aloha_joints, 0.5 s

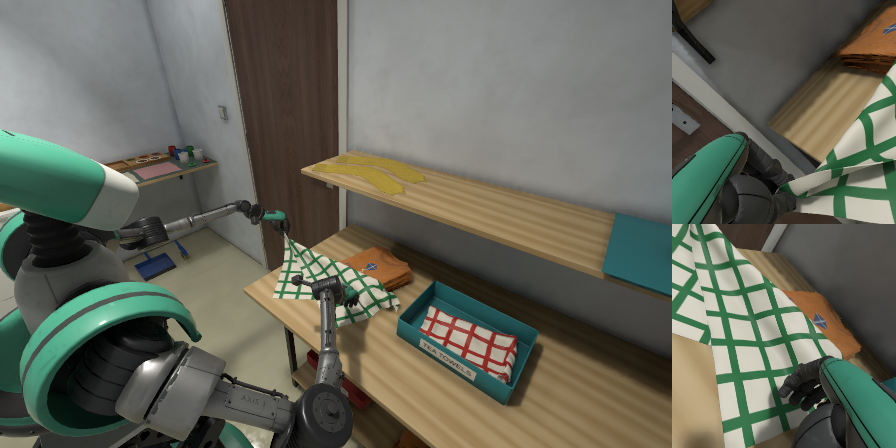R joints 49 45 -58 100 40 -57 32, 547 -143 62, 2 1 -100, 95 32 2, 55, tips 15 12 124, 21 82 125, 4 81 125, -12 82 122, -28 84 109. L joints 54 38 -41 57 73 -40 -25, 695 305 88, 23 -10 -97, -90 36 -25, 0, tips 13 -44 125, 24 -51 126, 4 -51 127, -12 -47 121, -28 -49 109. Torso joints 278. Base. Camera 43 -610 786, 63 59 -51, 68 -73 -1
[0.947, 0.665, -0.720, 1.001, 1.271, -0.695, -0.435, 0.00, 0.013, -0.044, 0.125, 0.024, -0.051, 0.126, 0.004, -0.051, 0.127, -0.012, -0.047, 0.121, -0.028, -0.049, 0.109, 0.848, 0.787, -1.017, 1.743, 0.694, -0.995, 0.567, 0.57, 0.015, 0.012, 0.124, 0.021, 0.082, 0.125, 0.004, 0.081, 0.125, -0.012, 0.082, 0.122, -0.028, 0.084, 0.109, 0.278, 0.000, 0.000, 0.000]

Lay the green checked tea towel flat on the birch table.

[0.947, 0.665, -0.720, 1.001, 1.271, -0.695, -0.435, 0.00, 0.018, -0.068, 0.114, 0.019, -0.036, 0.119, 0.005, -0.043, 0.122, -0.012, -0.047, 0.121, -0.028, -0.049, 0.109, 0.824, 0.722, -1.036, 1.692, 0.601, -0.988, 0.627, 0.57, 0.015, 0.012, 0.124, 0.021, 0.082, 0.125, 0.004, 0.081, 0.125, -0.012, 0.082, 0.121, -0.028, 0.084, 0.109, 0.278, 0.000, 0.000, 0.000]
